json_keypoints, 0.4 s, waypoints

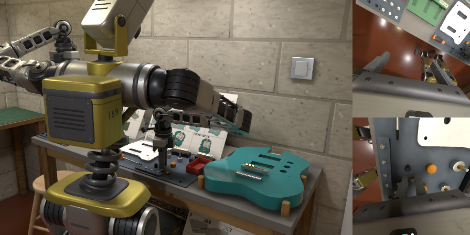R 327 -51 16, 0 0 -100, 99 10 0, 19. L 305 371 322, 0 0 -100, 0 -100 0, 110. Base. Camera -687 -487 503, 90 34 -26, 36 -93 1
{"right": {"points": [326.5, -51.3, 136.4, 307.5, -53.2, 16.3, 346.3, -49.2, 16.5]}, "left": {"points": [304.7, 370.6, 442.0, 304.7, 305.5, 322.0, 304.7, 435.5, 322.0]}, "base": [0.0, 0.0, 0.000]}

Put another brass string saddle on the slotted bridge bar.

{"right": {"points": [326.8, -51.6, 144.2, 317.2, -52.5, 24.2, 337.2, -50.5, 24.3]}}
